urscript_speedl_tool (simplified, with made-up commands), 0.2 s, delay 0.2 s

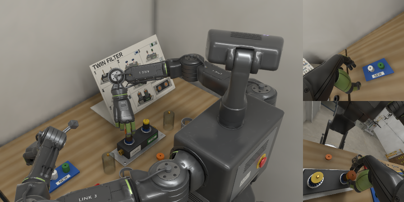R -87 917 962, -1 100 0, 29 0 -96, 25, tips 16 26 124, 24 67 125, 6 66 124, -9 40 60, -21 40 54. L -367 893 762, 0 100 0, 84 0 -55, 47, tips 15 -16 124, 24 -78 125, 6 -77 125, -10 -40 66, -22 -39 60. Base. Camera 1862, 0 62 78, 100 -1 0

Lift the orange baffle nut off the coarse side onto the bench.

right: speedl(in_tool([0.003, 0.005, -0.001, 0.00, -0.01, -2.02]), a=5)
right: rq_move(227)
right: set_thumb([-0.006, 0.002, -0.001])
right: set_index([0.000, 0.000, 0.000])
right: set_middle([0.000, 0.000, 0.000])
right: set_ring([-0.005, 0.004, -0.006])
right: set_little([-0.002, 0.005, -0.007])
left: speedl(in_tool([0.000, 0.002, -0.001, 0.00, 0.00, 0.00]), a=5)
left: rq_move(130)
left: set_thumb([0.000, 0.000, 0.000])
left: set_index([0.000, 0.000, 0.000])
left: set_middle([0.000, 0.000, 0.000])
left: set_ring([0.000, 0.000, 0.000])
left: set_little([0.000, 0.000, 0.000])
set_base([0.000, 0.000, 0.00])
